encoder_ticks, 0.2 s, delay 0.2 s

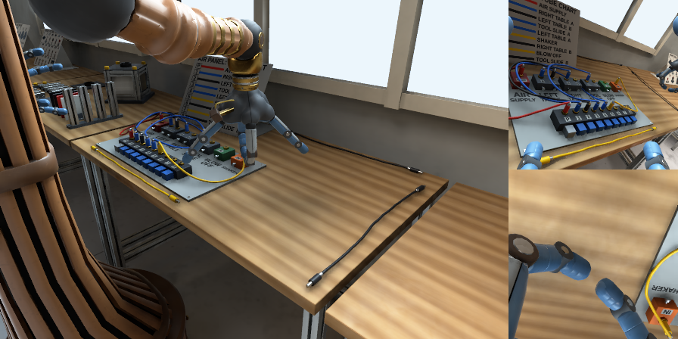R joints -63 -53 47 122 36 -82 -32, 329 -415 135, 0 0 -100, 55 83 0, 15, tips 0 -17 163, 146 0 157, 0 17 163, -146 0 158. L joints 13 -56 33 98 126 -90 33, 122 296 245, 84 -55 2, -19 -26 95, 195, tips 0 110 179, 110 0 179, 0 -109 179, -109 0 179. Torso joints 623. Camera -220 -1006 505, 63 64 -44, 72 -70 0
1331,1441,2579,3442,2457,1119,1686,15,0,-17,163,146,0,157,0,17,163,-146,0,158,2196,1415,2423,3160,3480,1026,2429,195,0,110,179,110,0,179,0,-109,179,-109,0,179,623

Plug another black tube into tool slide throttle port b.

1379,1437,2607,3406,2481,1137,1536,15,0,-17,163,146,0,157,0,17,162,-146,0,157,2196,1415,2423,3160,3480,1026,2429,195,0,110,179,110,0,179,0,-110,179,-110,0,179,623
